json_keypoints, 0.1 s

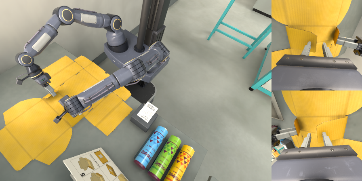R 659 -110 88, 1 54 -84, -2 -84 -54, 40. L 660 21 88, -1 -55 -84, -2 -84 55, 40. Base. Camera 785 490 927, -47 -26 -84, -62 78 11
{"right": {"points": [657.4, -175.3, 189.0, 659.1, -85.1, 104.5, 658.0, -135.4, 72.0]}, "left": {"points": [661.4, 86.1, 188.6, 659.8, -4.3, 104.3, 660.8, 45.5, 71.8]}, "base": [0.0, 0.0, 0.000]}

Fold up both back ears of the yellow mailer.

{"right": {"points": [657.5, -172.3, 161.3, 659.4, -82.0, 76.8, 658.3, -132.3, 44.3]}, "left": {"points": [661.0, 82.1, 160.3, 659.5, -8.4, 76.1, 660.5, 41.5, 43.5]}, "base": [0.1, 0.0, 0.000]}
